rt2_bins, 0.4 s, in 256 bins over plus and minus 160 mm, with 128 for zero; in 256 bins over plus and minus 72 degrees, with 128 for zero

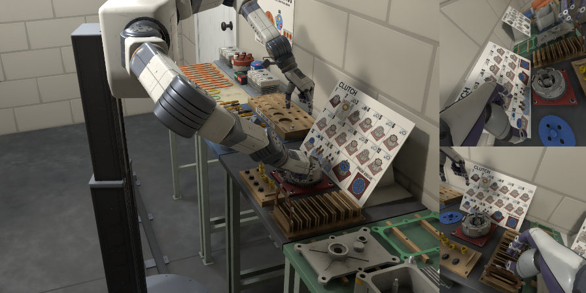R 454 -223 1021, -4 36 -93, 94 32 8, 10, tips 14 34 124, 23 59 125, 7 59 125, -10 40 66, -22 39 59. L 531 172 1062, 0 0 -100, -76 64 0, 50, tips 15 -2 125, 15 -92 126, 7 -43 74, -10 -41 66, -22 -39 59. Base. Camera 291 -1412 1746, -2 89 -46, 100 1 -2

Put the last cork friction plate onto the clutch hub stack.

0 125 104 117 128 134 129 230 128 128 128 128 128 128 128 128 128 128 128 128 128 128 128 128 128 128 128 128 128 121 128 128 128 128 128 128 128 128 128 128 128 128 128 128 128 128 128 128
